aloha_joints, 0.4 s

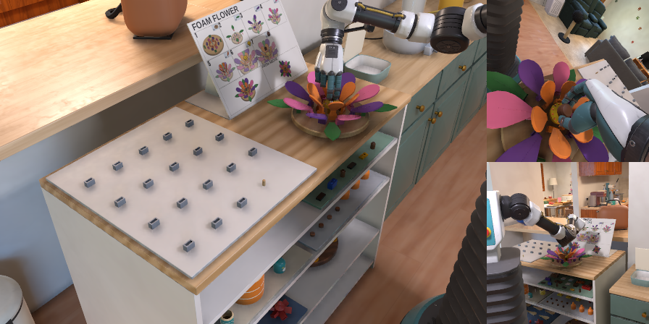R joints 30 44 67 77 -101 -84, 446 -460 87, 0 1 -100, 24 97 1, 23, tips 16 26 124, 24 64 125, 6 65 125, -10 43 56, -22 41 51. Torso joints 397. Base. Camera 796 781 774, -6 -80 -59, -100 8 -2
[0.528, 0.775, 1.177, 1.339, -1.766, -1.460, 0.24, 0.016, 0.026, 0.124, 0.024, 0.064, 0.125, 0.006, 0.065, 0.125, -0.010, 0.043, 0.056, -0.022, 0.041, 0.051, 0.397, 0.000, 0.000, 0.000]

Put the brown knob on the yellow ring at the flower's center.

[0.530, 0.770, 1.167, 1.332, -1.763, -1.467, 0.08, 0.017, 0.042, 0.120, 0.023, 0.057, 0.123, 0.006, 0.058, 0.122, -0.010, 0.043, 0.055, -0.021, 0.041, 0.052, 0.397, 0.000, 0.000, 0.000]
